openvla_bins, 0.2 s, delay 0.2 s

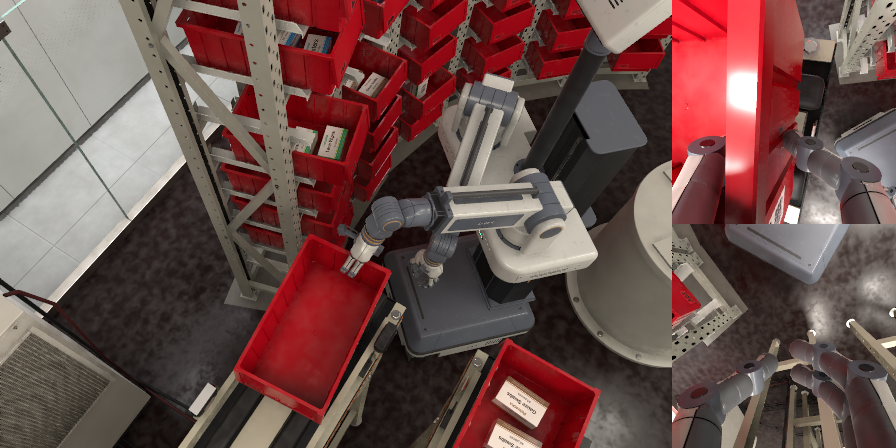R 262 167 1717, -13 46 88, 67 69 -26, 10, tips 0 -14 145, 12 13 146, -12 13 146. L 38 113 1456, -34 55 76, 40 -65 65, 0, tips 0 7 144, 12 -9 146, -12 -8 146. Camera 2442, 0 -48 -88

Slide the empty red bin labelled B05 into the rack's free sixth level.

128 129 128 128 128 128 21 128 128 128 128 128 128 128 128 128 129 107 108 117 124 130 1 128 128 128 128 127 129 128 127 129
